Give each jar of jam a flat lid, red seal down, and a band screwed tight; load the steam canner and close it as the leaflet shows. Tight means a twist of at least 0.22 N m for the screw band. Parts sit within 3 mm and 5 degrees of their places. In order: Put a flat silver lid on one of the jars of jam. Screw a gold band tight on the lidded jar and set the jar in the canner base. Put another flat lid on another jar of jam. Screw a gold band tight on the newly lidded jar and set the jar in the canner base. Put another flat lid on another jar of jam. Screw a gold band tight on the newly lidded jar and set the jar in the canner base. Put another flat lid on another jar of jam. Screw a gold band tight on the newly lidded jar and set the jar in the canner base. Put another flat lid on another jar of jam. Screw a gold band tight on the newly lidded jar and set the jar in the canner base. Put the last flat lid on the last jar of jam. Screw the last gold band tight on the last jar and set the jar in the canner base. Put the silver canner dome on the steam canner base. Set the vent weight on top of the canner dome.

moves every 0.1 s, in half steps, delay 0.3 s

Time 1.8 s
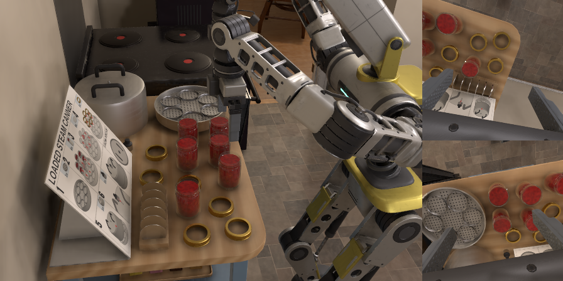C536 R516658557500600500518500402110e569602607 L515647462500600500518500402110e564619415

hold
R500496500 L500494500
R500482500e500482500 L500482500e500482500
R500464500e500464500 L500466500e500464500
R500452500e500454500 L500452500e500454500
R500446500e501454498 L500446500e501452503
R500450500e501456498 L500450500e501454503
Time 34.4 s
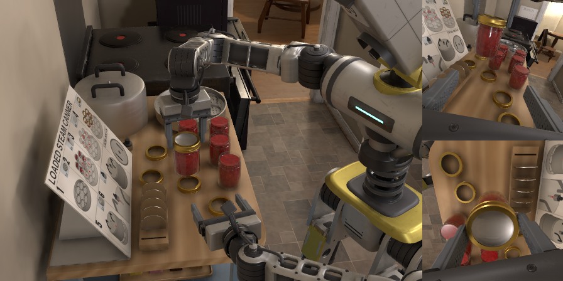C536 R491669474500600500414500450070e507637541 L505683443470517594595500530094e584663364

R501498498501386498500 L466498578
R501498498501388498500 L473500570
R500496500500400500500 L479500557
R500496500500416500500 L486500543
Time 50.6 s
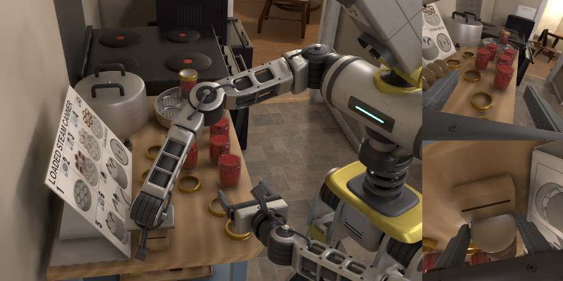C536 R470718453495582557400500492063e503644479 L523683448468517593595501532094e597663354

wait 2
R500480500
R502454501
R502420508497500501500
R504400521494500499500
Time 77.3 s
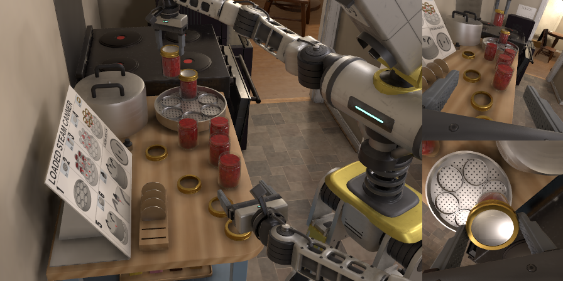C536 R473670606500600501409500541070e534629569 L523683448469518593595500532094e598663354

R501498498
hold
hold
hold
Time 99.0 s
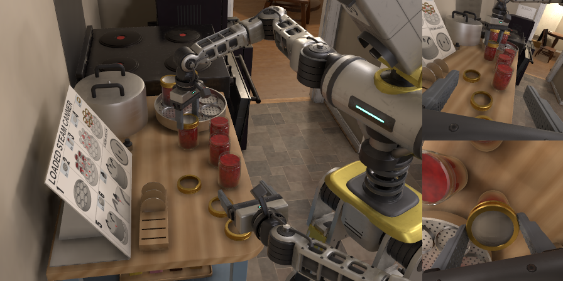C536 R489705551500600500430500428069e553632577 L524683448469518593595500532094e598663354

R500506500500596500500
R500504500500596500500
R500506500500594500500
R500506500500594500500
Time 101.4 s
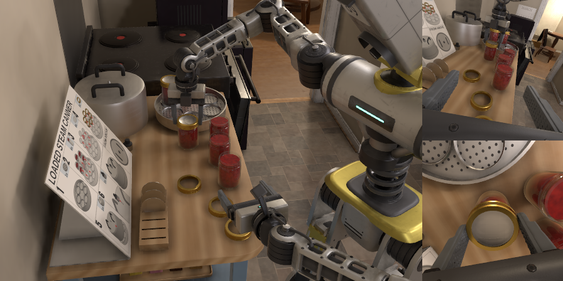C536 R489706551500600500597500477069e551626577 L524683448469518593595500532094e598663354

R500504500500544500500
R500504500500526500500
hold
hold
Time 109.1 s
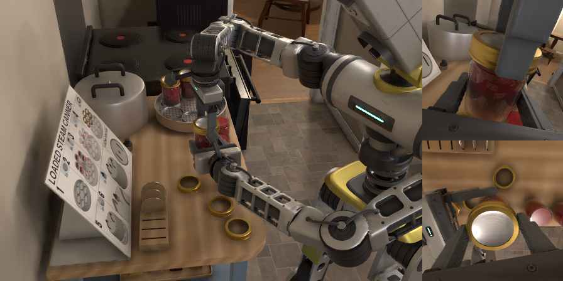C536 R503669492501600500467500594069e521632559 L502683495472517594596500529065e568664392

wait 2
L497498501500496500529
hold
L500500500
hold
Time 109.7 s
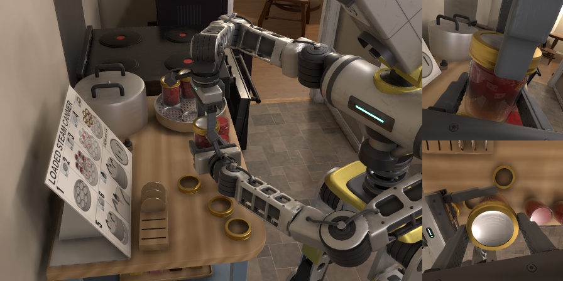C536 R503669492501600500468500595069e521632559 L502683495471517594596500529065e568664392

L502500497
L505500484
L512500465
L522500434
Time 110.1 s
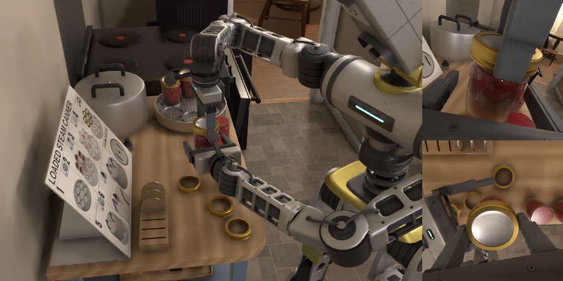C536 R503669492501600500470500595069e521632560 L502682495470517594595500530094e568664392

R501496503 L531500411
R502496520499498502500 L539500397
R502496543499494502500 L546500394
R504496578500484500500 L550498395
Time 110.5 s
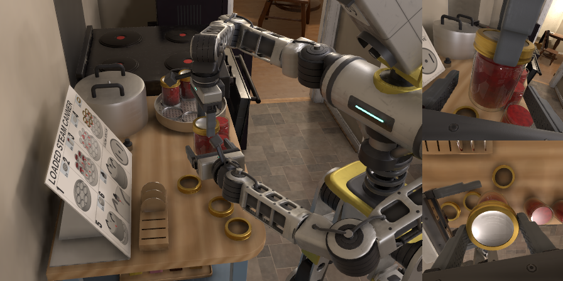C536 R503669492501600500469500595069e521632560 L505682485469517594595500531094e573664380

R504494608502470501500 L550498399
R505494625502450501500 L542498416
R506494632502434501500 L532498435e548494459
R502494635503426499500e618492537 L524502454e534494471
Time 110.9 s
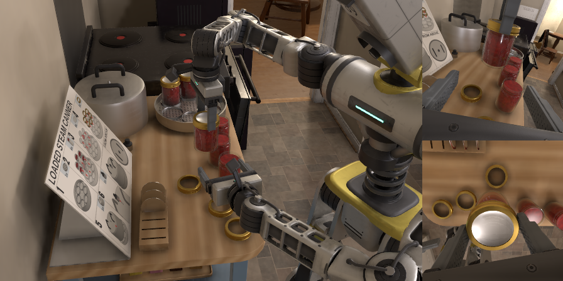C536 R504669504500600500461500592069e536629571 L514682463469517594595500531094e587664362

R502494635502424501500e601504522 L515502467
R503496633500422500500 L510502480
R503496633501422498500 L507500488
R501496632503422499500e563480501
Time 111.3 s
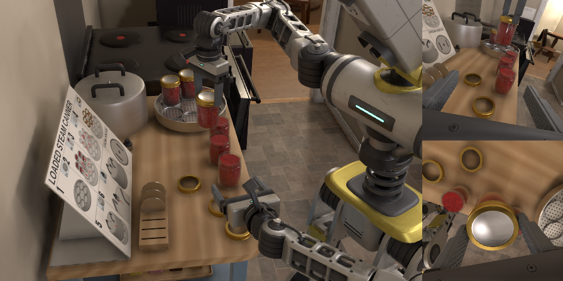C536 R505669533500600500423499564069e561627579 L521682450470517594595500531094e595663355

R501494632502422501500e546480498
R501492632502422501500e532494498
R501494632503422499500e519506500
R501496632504426500500e504508500
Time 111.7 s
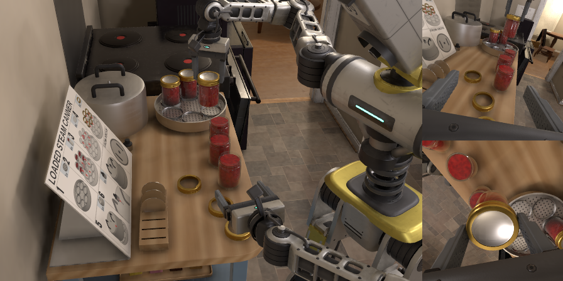C536 R505668561500600500401499513069e576625579 L522683447470517594595500531094e597663354

R501498629503434499500
R499500612503450499500 L501500498
R500504589503468499500
R497508562502484501500
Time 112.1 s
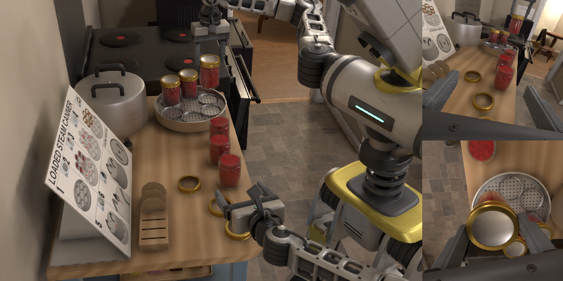C536 R506668589499600501409499459069e577626579 L522682448470517594595500531094e597663354

R497508540
R497506524500498500500
R499502513501498498500
hold
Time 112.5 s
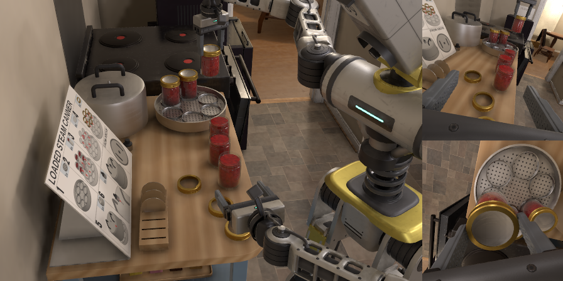C536 R507670607498600501419499442069e574625580 L522682447470517594595500531094e597663354

R500498500
hold
hold
hold
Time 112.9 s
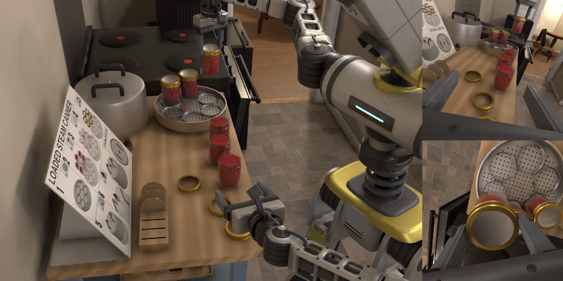C536 R507671609499600502419500441069e573625580 L522682447470517594595500531094e597663354

R493516496
R489540495
R490562496e500524500
R498572499e504528500
R501574498e503526502
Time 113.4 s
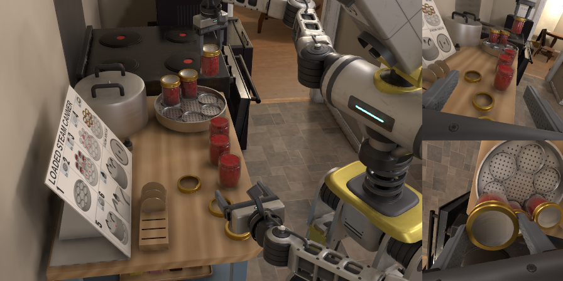C536 R506673609499600501419500441069e572626580 L522682447470517594595500531094e597663354

R501568498e499518502
R500552500e499514497
R502534501
R500518500
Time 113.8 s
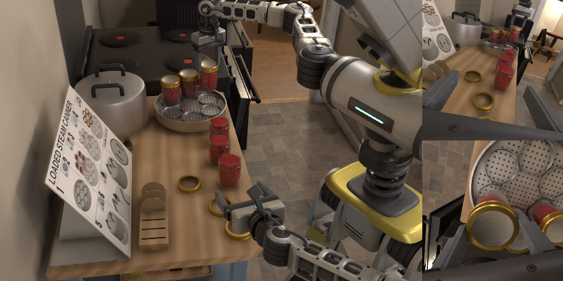C536 R505689609499600502419500441069e572632580 L522682447470517594595500531094e597663354

R499512497
R499506497
hold
hold
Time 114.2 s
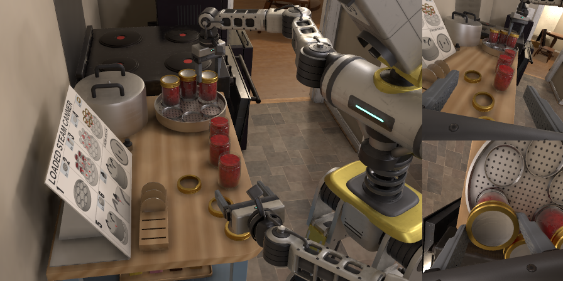C536 R505697609499600502419500441069e572634580 L522682447470517594595500531094e597663354

hold
R502500501
R501504503
hold
R500502500500500500514
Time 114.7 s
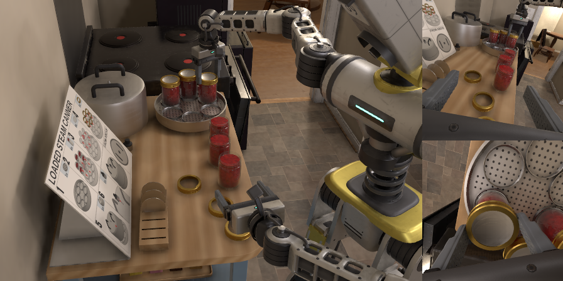C536 R505698609499600501419500441069e572634580 L522682447470517594595500531094e597663354

hold
hold
hold
R500496500
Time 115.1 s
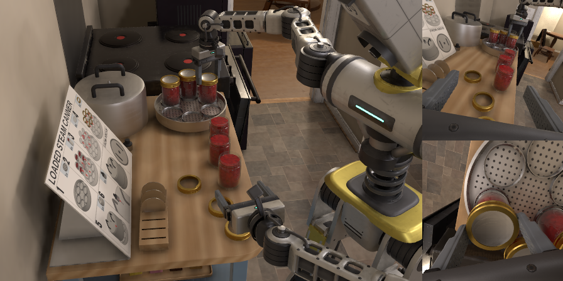C536 R505699609499600501419500441083e571634580 L522682447470517594595500531094e597663354

R500478500
R500454500
R502432501
R502422501e506480499
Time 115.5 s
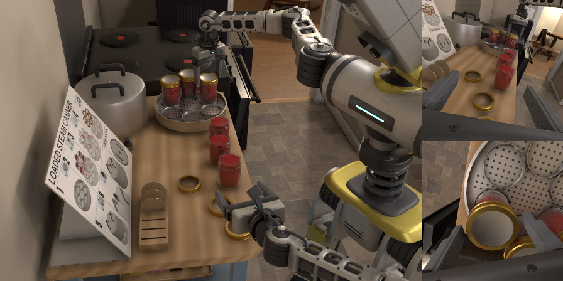C536 R505697609499600501419500441083e571633580 L522682447470517594595500531094e597663354

R502432501e500488500
R502452501
R500470500
R500482500
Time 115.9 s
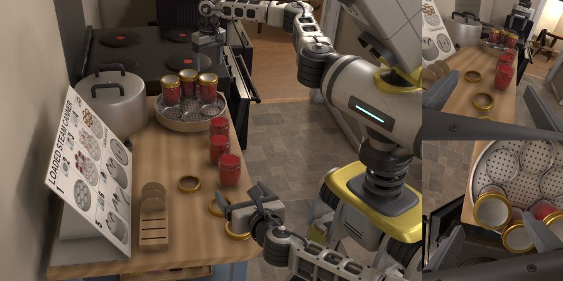C536 R505682609499600502419500441083e572629580 L522682447470517594595500531094e597663354

R498490499
hold
R500500500
hold
